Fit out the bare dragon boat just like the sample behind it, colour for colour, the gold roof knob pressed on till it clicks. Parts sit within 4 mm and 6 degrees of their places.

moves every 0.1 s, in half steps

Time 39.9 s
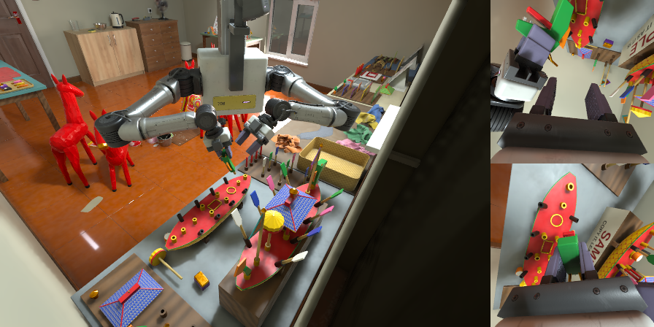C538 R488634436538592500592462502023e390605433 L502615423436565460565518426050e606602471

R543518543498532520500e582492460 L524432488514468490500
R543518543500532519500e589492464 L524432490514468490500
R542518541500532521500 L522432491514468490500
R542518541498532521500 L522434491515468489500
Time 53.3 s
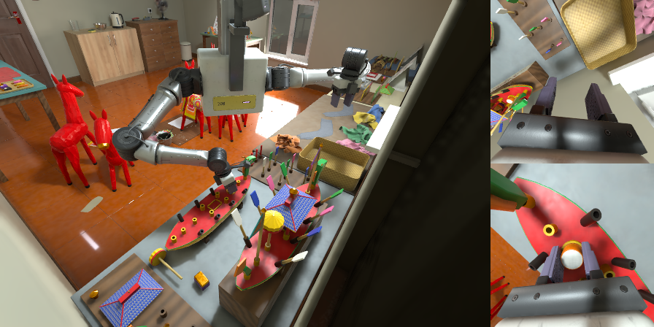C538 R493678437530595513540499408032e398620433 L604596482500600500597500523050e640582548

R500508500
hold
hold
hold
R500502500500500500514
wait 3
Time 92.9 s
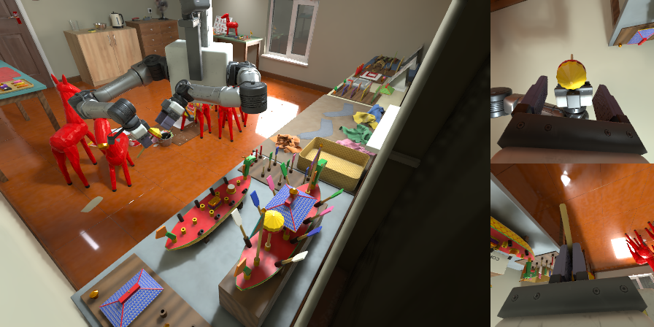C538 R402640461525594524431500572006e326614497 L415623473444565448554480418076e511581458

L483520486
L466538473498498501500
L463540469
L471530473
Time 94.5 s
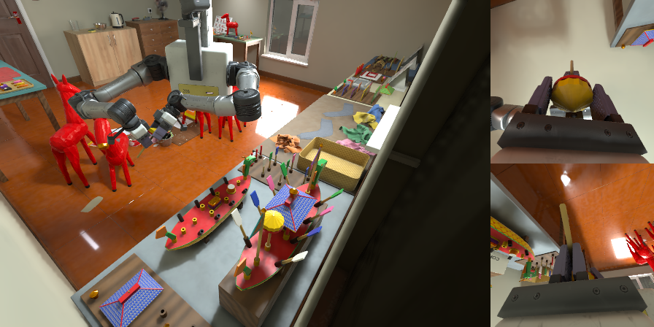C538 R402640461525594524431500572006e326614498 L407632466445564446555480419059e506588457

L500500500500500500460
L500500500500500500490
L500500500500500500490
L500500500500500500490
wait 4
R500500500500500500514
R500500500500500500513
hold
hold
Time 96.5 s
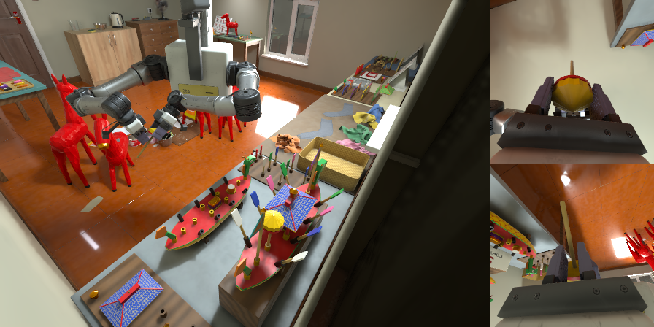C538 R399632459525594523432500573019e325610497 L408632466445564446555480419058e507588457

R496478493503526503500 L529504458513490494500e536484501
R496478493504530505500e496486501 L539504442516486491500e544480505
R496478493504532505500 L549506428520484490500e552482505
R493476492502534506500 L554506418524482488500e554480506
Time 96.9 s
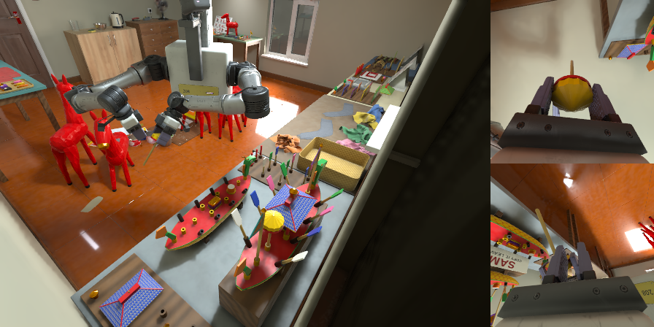C538 R398627458526595519449497586019e325607497 L416632454454573450562486423058e515585458

R494482494504534505500 L557510415526480488500
R494474494502534506500 L559504415526478488500
R494478494502534506500 L559508415526478488500
R496478493504534505500 L559506415525480486500
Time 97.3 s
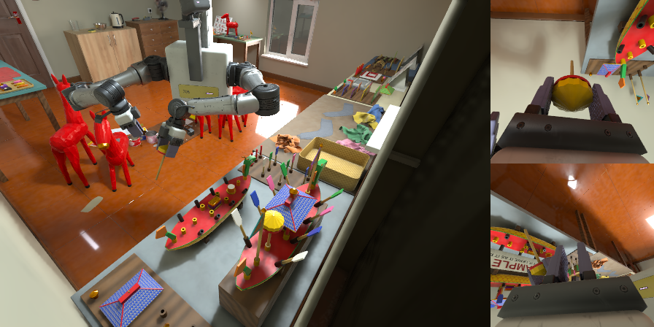C538 R397623456527595514473493596019e323604497 L428634436468585459572494431058e524583459

R496480493504530505500 L560506417525480486500
R494482494504526505500 L558506417525480486500e504496501
R494486495501522504500 L558508417525480486500e496494499
R497488497501516502500 L557508415525478486500
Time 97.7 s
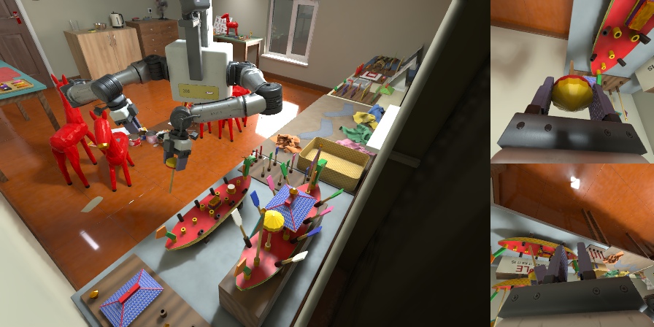C538 R396619455526596511493491599019e323601497 L441636418482594473581499442058e525582460

R499494498501510502500 L558506417524478488500
R499496498 L558504417524480488500
L557506420523480487500
L548506426521482487500
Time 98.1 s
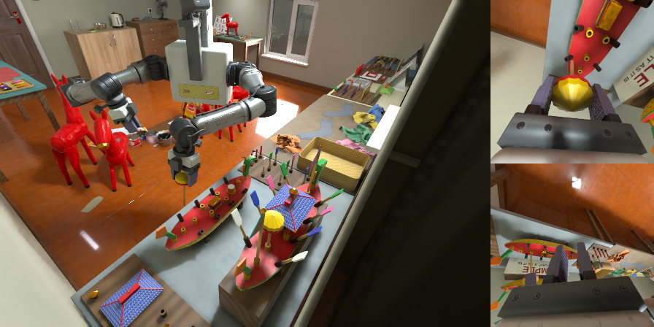C538 R396618455525596510497490599019e323600497 L454637401493599489589501455058e519585458

L537514443517484488500
L525528465514488491500
L514534483508492493500
L506530494
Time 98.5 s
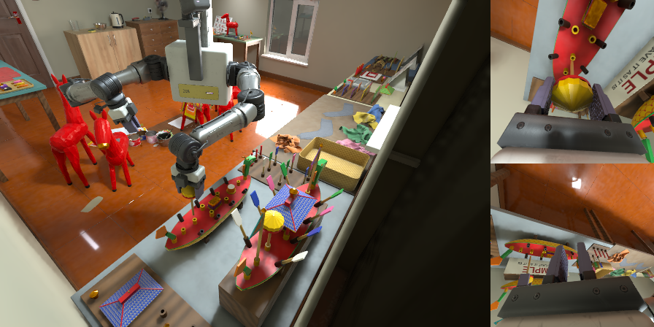C538 R396618455525596510497490599019e323600497 L460642392499600500593501463058e509589457

L501520497
L500512500500500500500
L500506500
L498504501
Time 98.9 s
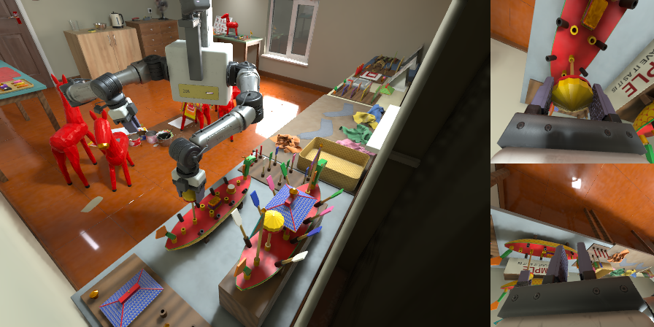C538 R396618455526596510497490599019e323600497 L460645392500600500593500464058e508591457

hold
hold
hold
L500500500
L498504501
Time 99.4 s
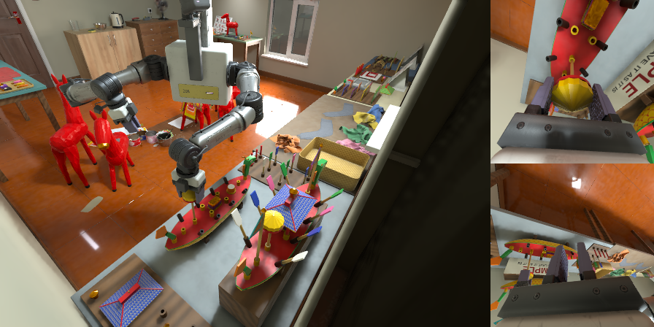C538 R396618455526596510497490599019e323600497 L460645392500600500593500464058e508591457

L498506501
L498510501
L500510500
L500510500
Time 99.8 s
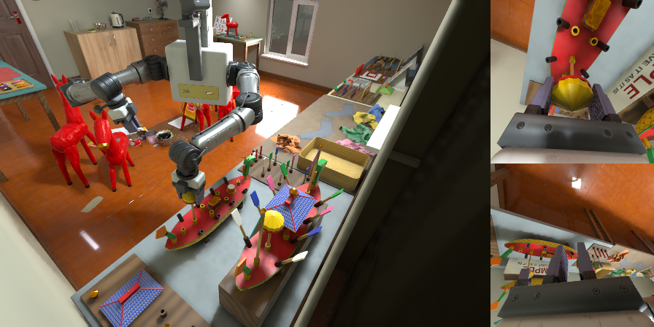C538 R396618455525596510497490599019e323600497 L459647392500600500593500464058e508592457

L500510500
L500512500
L500512500
L500510500
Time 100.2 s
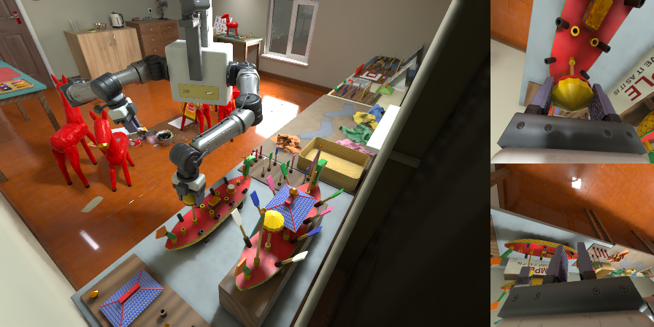C538 R396618455526596510497490599019e323600497 L459650392500600500593500464058e508593457

L500510500
L500510500e498498501
L500510500
L500510500
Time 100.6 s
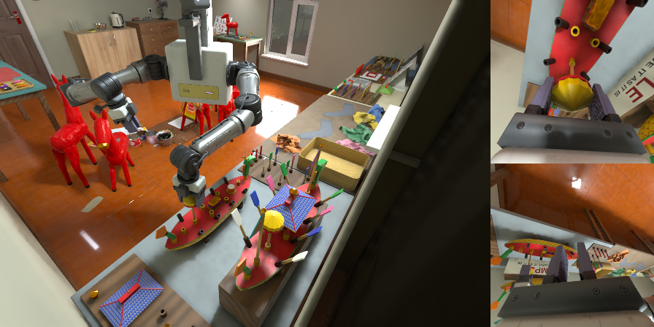C538 R396618455526596510497490599019e323600497 L459652392500600500593500464058e507593457

L500510500
hold
hold
L500500500500500500515
L500500500500500500511
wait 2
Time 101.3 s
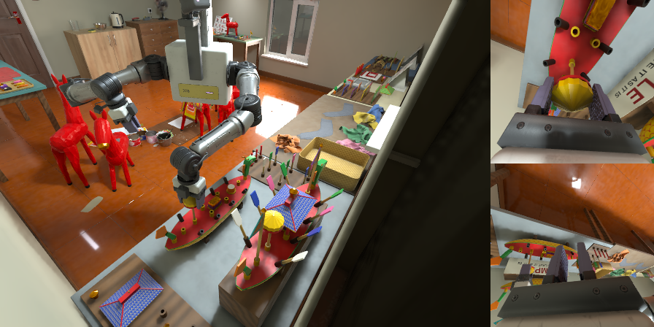C538 R396618455526596510497490599019e323600497 L459653392500600500593500463058e507594457

hold
hold
L500498500
L500486500
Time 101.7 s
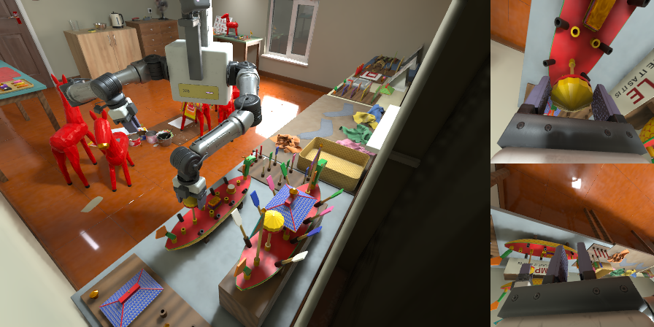C538 R396618455526596510497490599019e323600497 L459652392500600500593500463069e507594457

L500468500
L500450500
L500444500
L500462500
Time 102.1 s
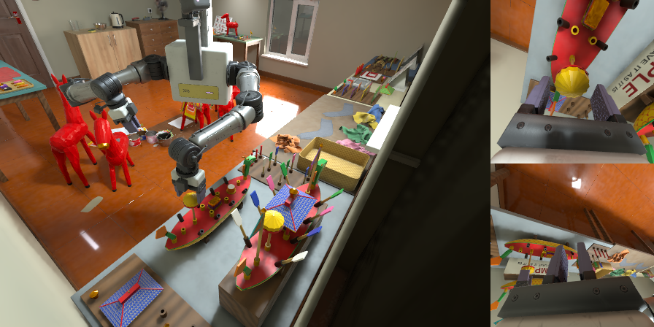C538 R396618455526596510497490599019e323600497 L459643392500600500593500463069e508589457

L500488500
hold
hold
L519484515500488500472
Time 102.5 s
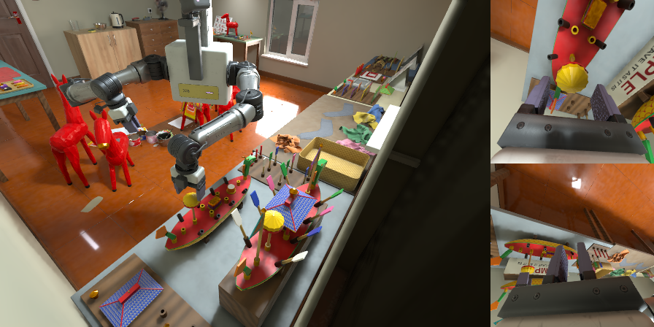C538 R396618455526596510497490599019e323600497 L459642392500600500593500464069e508589457

L542472533500476500500
L568484550500470500500e605474514
L580510563500468500500e618484524
L586522570500466500500
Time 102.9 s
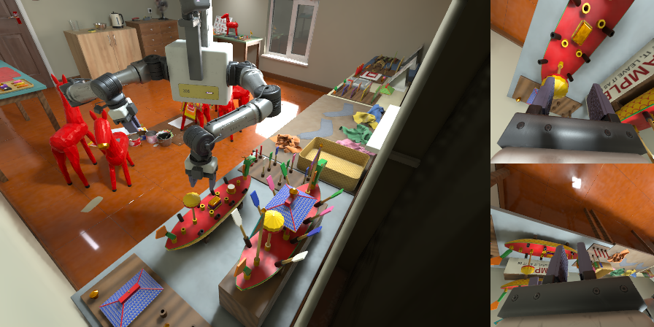C538 R396618455526596510497490599019e323600497 L471639402500600499598500483051e528584460

L587526571502466499500
L589524571502466499500
L588524569502466499500
L588524569501466502500e596502554
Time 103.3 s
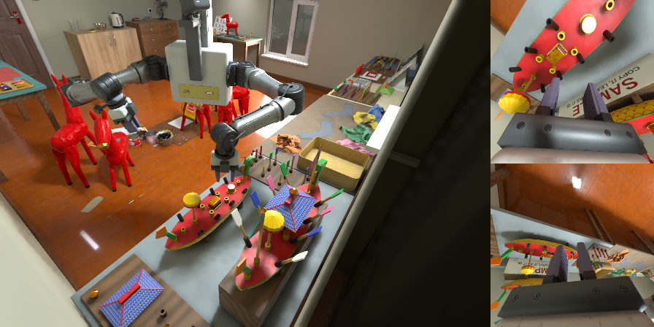C538 R396618455526596510497490599019e323600497 L489644416501600500600499507041e550586469

L589526571501466502500
L589524571502466499500
L587524571502468499500
L586524570500468500500
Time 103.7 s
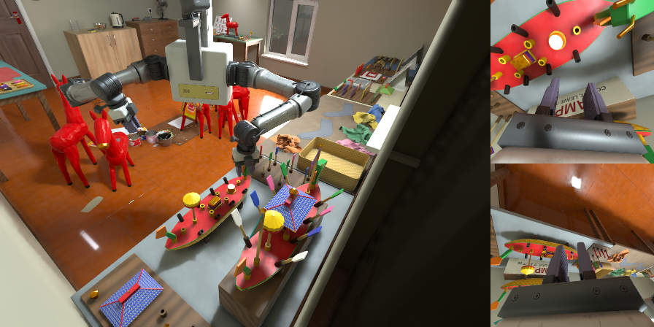C538 R396618455526596510497490599019e323600497 L508649432500600500595500531041e569587483

L586526570500466500500
L586524570502466499500
L586524570502466499500
L586524568500468500500
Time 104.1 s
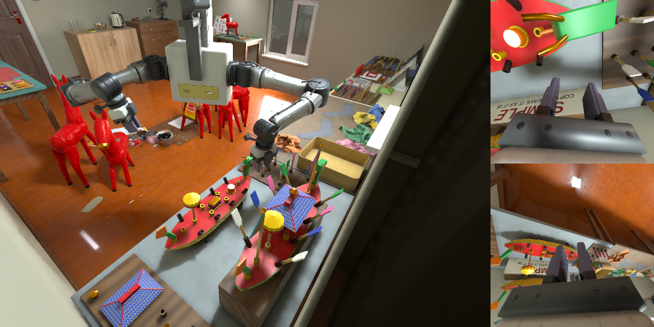C538 R396618455526596510497490599019e323600497 L526654447500600500584500554041e584590501

L588524567500468500500
L586524570500466500500
L583526566502466499500
L570536556502470499500
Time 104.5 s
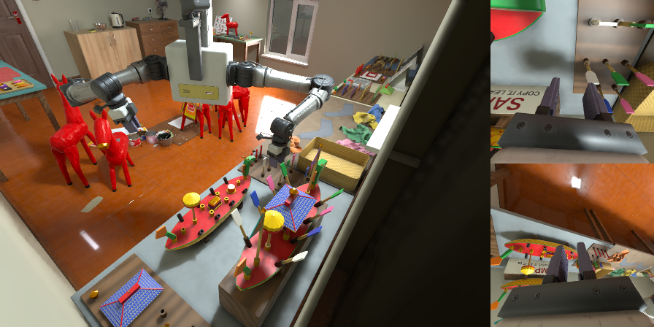C538 R396618455526596510497490599019e323600497 L544660461500600500569500573041e594592523

L550548541500474500500
L527550521500484500500
L508546506
L499538498
